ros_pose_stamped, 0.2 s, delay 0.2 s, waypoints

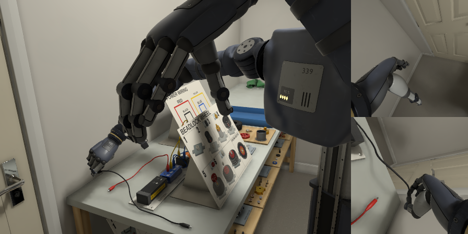R 572 -478 91, 49 -29 -82, 62 78 10, 2, tips 18 34 106, 18 57 108, 7 45 63, -10 42 56, -22 42 51. L 575 236 503, 0 0 -100, -100 0 0, 96, tips 15 12 123, 21 -106 124, 4 -106 125, -13 -107 122, -28 -104 102. Camera 718 513 600, -42 -86 -31, -89 45 -4
right_pose: {position: {x: 0.5720, y: -0.4780, z: 0.0908}, orientation: {x: 0.329, y: 0.896, z: -0.054, w: 0.294}}
right_gripper: {position: 0.0016}
right_thumb: {thumb_x: 0.0176, thumb_y: 0.0342, thumb_z: 0.1061}
right_index: {index_x: 0.0184, index_y: 0.0566, index_z: 0.1078}
right_middle: {middle_x: 0.0068, middle_y: 0.0450, middle_z: 0.0626}
right_ring: {ring_x: -0.0098, ring_y: 0.0425, ring_z: 0.0559}
right_little: {little_x: -0.0220, little_y: 0.0421, little_z: 0.0507}
left_pose: {position: {x: 0.5751, y: 0.2358, z: 0.5026}, orientation: {x: 0.707, y: -0.707, z: -0.001, w: 0.000}}
left_gripper: {position: 0.0960}
left_thumb: {thumb_x: 0.0151, thumb_y: 0.0120, thumb_z: 0.1231}
left_index: {index_x: 0.0211, index_y: -0.1057, index_z: 0.1242}
left_middle: {middle_x: 0.0040, middle_y: -0.1062, middle_z: 0.1253}
left_ring: {ring_x: -0.0125, ring_y: -0.1069, ring_z: 0.1215}
left_little: {little_x: -0.0281, little_y: -0.1044, little_z: 0.1022}

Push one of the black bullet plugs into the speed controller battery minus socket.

right_pose: {position: {x: 0.5318, y: -0.4644, z: 0.1312}, orientation: {x: 0.287, y: 0.944, z: -0.010, w: 0.163}}
right_gripper: {position: 0.0001}
right_thumb: {thumb_x: 0.0196, thumb_y: 0.0497, thumb_z: 0.0976}
right_index: {index_x: 0.0214, index_y: 0.0421, index_z: 0.0993}
right_middle: {middle_x: 0.0068, middle_y: 0.0440, middle_z: 0.0633}
right_ring: {ring_x: -0.0098, ring_y: 0.0426, ring_z: 0.0558}
right_little: {little_x: -0.0214, little_y: 0.0412, little_z: 0.0514}
left_pose: {position: {x: 0.5753, y: 0.2357, z: 0.5024}, orientation: {x: 0.707, y: -0.707, z: 0.000, w: 0.000}}
